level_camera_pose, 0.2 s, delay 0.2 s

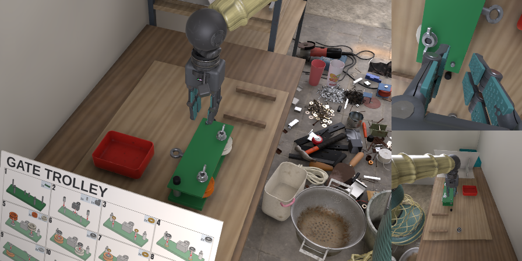R 28 743 794, 0 100 0, -94 0 34, 31. Camera 875, 1 72 70, 100 -1 0
R507686449500600500406500534031

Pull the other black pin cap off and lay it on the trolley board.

R499684426501600500406500534035
